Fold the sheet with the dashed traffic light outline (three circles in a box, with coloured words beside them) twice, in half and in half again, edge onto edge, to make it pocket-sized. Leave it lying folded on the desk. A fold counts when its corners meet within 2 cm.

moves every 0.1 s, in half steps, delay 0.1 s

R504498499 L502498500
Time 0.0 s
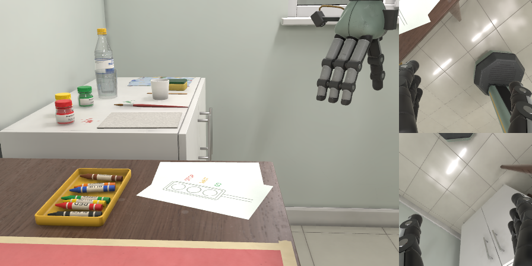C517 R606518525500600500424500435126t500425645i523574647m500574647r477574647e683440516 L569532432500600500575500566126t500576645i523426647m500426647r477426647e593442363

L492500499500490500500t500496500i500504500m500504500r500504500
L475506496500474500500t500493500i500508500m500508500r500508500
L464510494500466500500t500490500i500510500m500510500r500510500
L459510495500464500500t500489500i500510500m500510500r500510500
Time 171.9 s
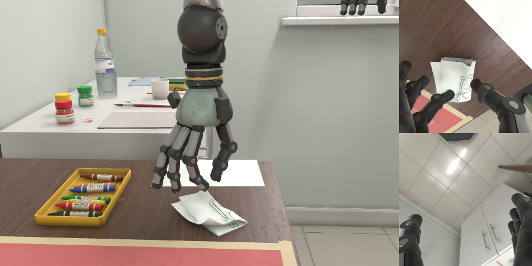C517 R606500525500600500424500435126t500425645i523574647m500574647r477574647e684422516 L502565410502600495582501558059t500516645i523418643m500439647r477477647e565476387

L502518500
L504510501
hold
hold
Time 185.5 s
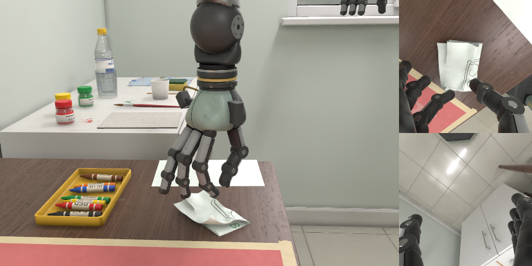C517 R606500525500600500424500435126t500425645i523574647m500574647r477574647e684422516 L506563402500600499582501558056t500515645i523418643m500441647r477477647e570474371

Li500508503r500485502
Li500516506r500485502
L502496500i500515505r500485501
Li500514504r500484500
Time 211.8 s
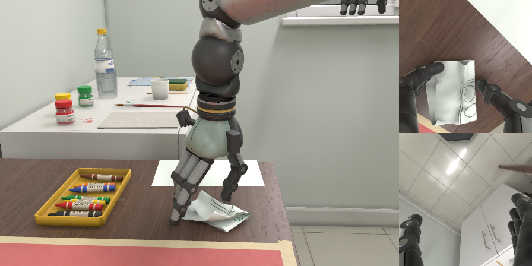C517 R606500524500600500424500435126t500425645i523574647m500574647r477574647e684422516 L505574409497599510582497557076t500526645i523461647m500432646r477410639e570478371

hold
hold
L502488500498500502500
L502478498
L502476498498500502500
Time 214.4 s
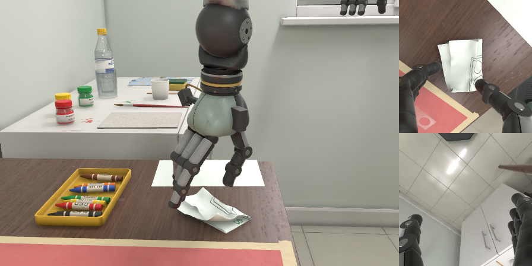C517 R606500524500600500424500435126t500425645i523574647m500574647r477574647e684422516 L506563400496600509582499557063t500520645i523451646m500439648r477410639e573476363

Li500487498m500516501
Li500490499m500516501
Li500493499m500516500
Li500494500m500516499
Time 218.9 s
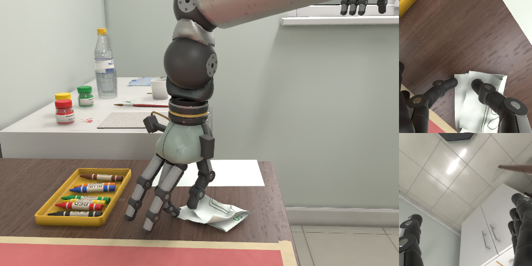C517 R606500524500600500424500435126t500425645i523574647m500574647r477574647e683422516 L492574404493600506573501569019t500518644i523410639m500481647r477410639e567481382

Lm500501499
hold
Lm500500498
Lt500501501
Lt500502502m500501500
Lt500503503m500500501
hold
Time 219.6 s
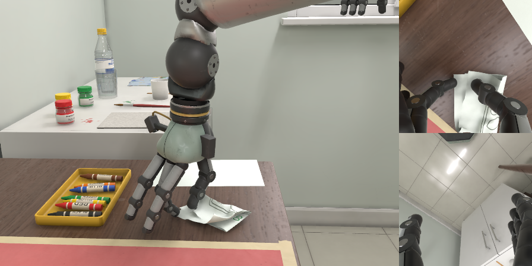C517 R606500524500600500424500435126t500425645i523574647m500574647r477574647e683422516 L493574404492600506573501569019t500517644i523410639m500480646r477410639e567481382

Lt500504503
L502506500t500505502
Lt500506502
L502506500500500500500t500507501
Lt500507500
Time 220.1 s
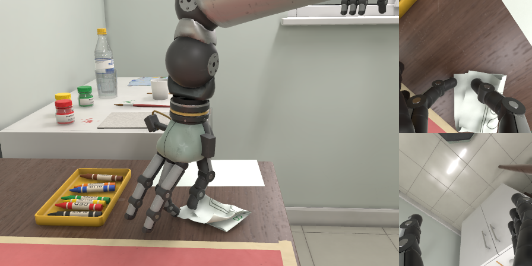C517 R606500524500600500424500435126t500425645i523574647m500574647r477574647e683422516 L493574404492599506573501569019t500517646i523410639m500480647r477410639e567481382

Lt500507499
L504504501t500506499
L504502501t500505500
Lt500500501m500501500
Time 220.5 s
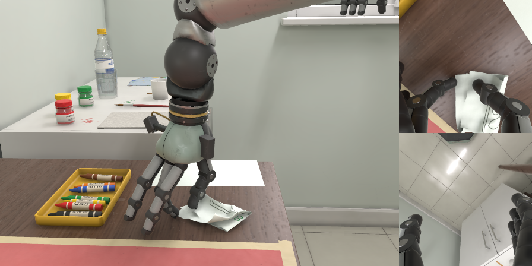C517 R606500524500600500424500435126t500425645i523574647m500574647r477574647e683422516 L492574404492600506573501569023t500521644i523410639m500480647r477410639e567481382

Lt500497501
Lm500502500
Lm500503500
hold
Lt500497501m500501500
Lt500496501
Lt500493501m500508500
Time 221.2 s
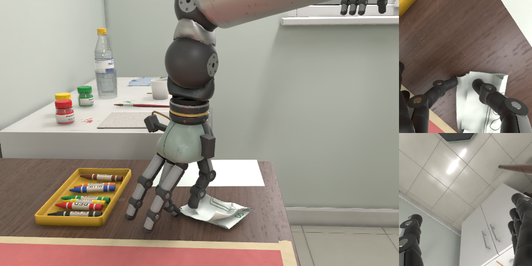C517 R606500524500600500424500435126t500425645i523574647m500574647r477574647e683422516 L493574404493599507573501569019t500518645i523410639m500481647r477410639e567481382

Lt500492500
Lt500491499m500509499
Lt500494499
Lt500498498
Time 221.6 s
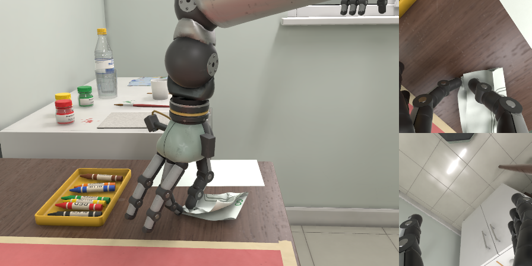C517 R606500525500600500424500435126t500425645i523574647m500574647r477574647e683422516 L493574404493599507573501569006t500512645i523410639m500488647r477410639e567481382

Lt500502498
Lt500506498
Lt500507499m500503499
Lt500503501m500504500
Lm500504500
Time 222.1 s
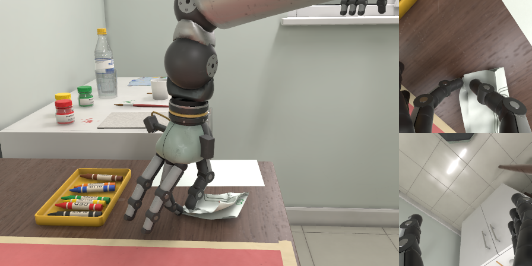C517 R606500524500600500424500435126t500425645i523574647m500574647r477574647e683422516 L492574404492599507573501569009t500517643i523410639m500490646r477410639e567481382

Lm500504501
Lt500500501m500503501
Lt500500501m500501501
Lm500499500
Lm500498499
L506502499m500496499
L504498499m500496499
L504494499m500499500
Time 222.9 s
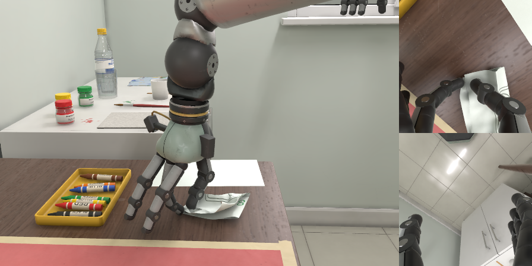C517 R606500525500600500424500435126t500425645i523574647m500574647r477574647e683422516 L492574404492599507573501569008t500516645i523410639m500489646r477410639e567481382

L504490499m500501500
L504484499
L504480499
L504480499
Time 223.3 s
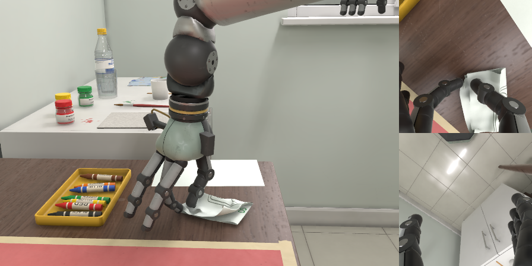C517 R606500524500600500424500435126t500425645i523574647m500574647r477574647e684422516 L492572404492600506573501569009t500516645i523410639m500489646r477410639e567480381

L504478499
L504478499
L504478499
L504482501
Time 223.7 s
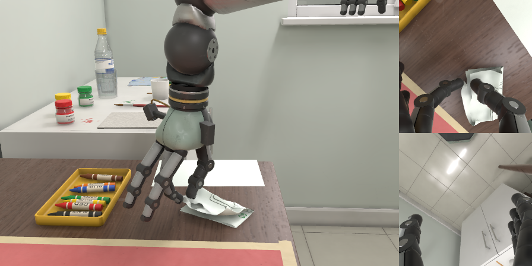C517 R606500524500600500424500435126t500425645i523574647m500574647r477574647e684422516 L492568404492600506573501569009t500516645i523410639m500490646r477410639e567478380

hold
hold
L504498499
L504492499t500521500i500536510m500476501r500536510
L508480499t500525500i500546510r500546510
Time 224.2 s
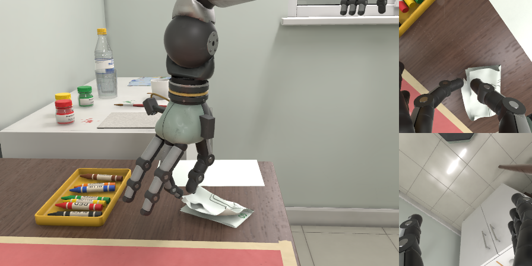C517 R606500524500600500424500435126t500425645i523574647m500574647r477574647e684422516 L492567404492600506573501569009t500517645i523411639m500489646r477411639e567478380

L515472495t500526500i500537506m500472500r500537506
L530476488t500520499i500514499m500479499r500514499
L546484484t500516499i500500498m500482499r500500498
L550490483t500514500i500494499m500485500r500494499
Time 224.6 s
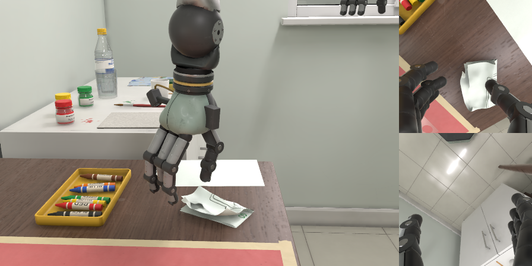C517 R606500525500600500424500435126t500425645i523574647m500574647r477574647e684422516 L497562402492600506573501569067t500544645i523453647m500458647r477452648e570476370

L542494486t500510500m500490500
L525496491500500500500i500496500r500496500
L510498498
hold
